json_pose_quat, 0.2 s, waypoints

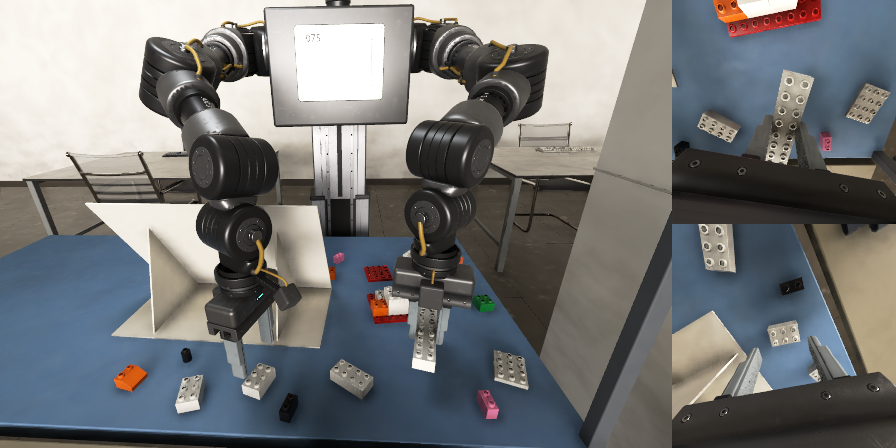R 621 -154 70, 0 0 -100, 93 -36 0, 62. L 599 118 78, 1 0 -100, 32 95 0, 30. Base. Camera 996 -26 436, -92 1 -38, 2 100 -2
{"right": {"position": [0.621, -0.154, 0.070], "rotation": [0.000, 0.826, 0.564, 0.001], "gripper": 0.062}, "left": {"position": [0.599, 0.118, 0.078], "rotation": [0.003, 0.163, 0.987, -0.002], "gripper": 0.030}, "base": [0.000, 0.000, 0.000]}

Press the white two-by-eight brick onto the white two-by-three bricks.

{"left": {"position": [0.582, 0.119, 0.085], "rotation": [-0.002, 0.240, 0.971, -0.002], "gripper": 0.000}}
